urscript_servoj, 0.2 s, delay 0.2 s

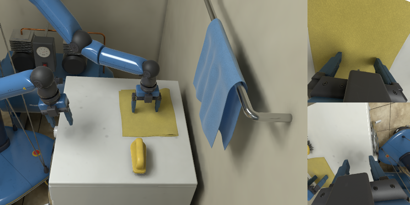R joints -29 21 101 4 -109 76, 511 41 109, 16 16 -97, -69 -69 -22, 57. L joints 19 39 56 0 -94 -60, 624 401 22, 0 0 -100, -66 -75 0, 94. Torso joints 704. Camera 1271 -488 1109, -41 60 -69, 75 65 12
servoj([-0.5077, 0.3631, 1.7589, 0.0677, -1.9041, 1.3237]) # right
rq_move(101) # right
servoj([0.3262, 0.6744, 0.9717, -0.0030, -1.6448, -1.0418]) # left
rq_move(0) # left
set_torso([0.704])

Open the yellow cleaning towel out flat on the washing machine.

servoj([-0.5079, 0.3622, 1.7595, 0.0675, -1.9039, 1.3237]) # right
servoj([0.3262, 0.6752, 0.9541, -0.0029, -1.6279, -1.0417]) # left
